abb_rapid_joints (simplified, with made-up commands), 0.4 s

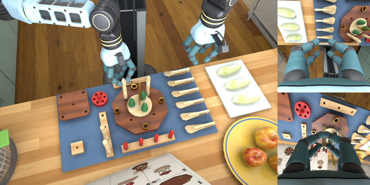R joints 89 29 -87 104 -101 83 140, 481 -33 154, 21 10 -97, -42 91 0, 0, tips 19 -5 130, 19 7 130, -19 13 131, -19 -13 131. L joints 109 51 -98 103 -77 94 -29, 470 212 230, 0 0 -100, 18 -98 1, 20, tips 19 18 131, 19 -18 131, -19 -17 131, -19 18 131. Torso joints 786. Base. Camera 886 -4 738, -51 4 -86, 8 100 0
T_ROB_R: MoveAbsJ [88.6,28.6,-87.5,103.5,-101.3,83.1,140.3], v10, fine, tool0;
T_ROB_R: g_MoveTo 0.0;
T_ROB_R: Set_thumb [18.8,-5.2,130.0];
T_ROB_R: Set_index [18.6,6.5,130.3];
T_ROB_R: Set_middle [-18.6,13.1,130.9];
T_ROB_R: Set_ring [-18.6,-12.8,130.9];
T_ROB_L: MoveAbsJ [109.3,50.9,-98.3,102.7,-76.9,93.5,-28.5], v10, fine, tool0;
T_ROB_L: g_MoveTo 19.7;
T_ROB_L: Set_thumb [18.6,18.0,131.0];
T_ROB_L: Set_index [18.6,-17.9,130.9];
T_ROB_L: Set_middle [-18.6,-17.5,130.9];
T_ROB_L: Set_ring [-18.6,18.0,130.9];
Set_torso [785.7];
Set_base [0.0,0.0,0.0];

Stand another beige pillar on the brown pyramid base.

T_ROB_R: MoveAbsJ [88.3,28.5,-87.7,103.4,-101.6,82.8,140.2], v10, fine, tool0;
T_ROB_R: g_MoveTo 0.5;
T_ROB_R: Set_thumb [18.9,0.2,127.6];
T_ROB_R: Set_index [18.6,-2.9,125.9];
T_ROB_R: Set_middle [-18.6,0.5,126.1];
T_ROB_R: Set_ring [-18.6,-0.2,126.1];
T_ROB_L: g_MoveTo 20.3;
T_ROB_L: Set_thumb [18.6,18.4,131.1];
T_ROB_L: Set_index [18.6,-18.2,131.0];
T_ROB_L: Set_middle [-18.6,-17.8,131.0];
T_ROB_L: Set_ring [-18.6,18.4,131.0];
